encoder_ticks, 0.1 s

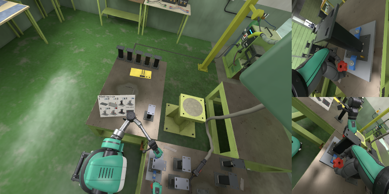R joints 126 45 -90 100 121 -66 -34, 535 -45 192, 1 1 -100, 5 100 1, 18, tips 16 24 124, 15 69 125, 6 45 63, -10 43 56, -22 42 51. L joints 127 76 -100 123 80 -56 0, 556 229 120, 18 19 -97, -70 72 1, 18, tips 15 -23 124, 15 -68 125, 7 -45 64, -10 -43 56, -22 -42 51. Torso joints 78. Base. Camera 278 17 1475, 3 54 -84, 98 16 14
3478,2555,1029,3181,3429,1298,1659,18,16,24,124,15,69,125,6,45,63,-10,43,56,-22,42,51,3489,2910,914,3446,2962,1415,2052,18,15,-23,124,15,-68,125,7,-45,64,-10,-43,56,-22,-42,51,78,0,0,2048

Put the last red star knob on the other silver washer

3411,2434,1033,3072,3451,1267,1500,3,16,37,121,17,56,122,6,45,63,-10,43,56,-22,42,51,3454,2869,890,3428,2906,1463,2094,4,16,-37,121,17,-55,122,7,-45,63,-10,-43,56,-21,-42,51,78,0,0,2048
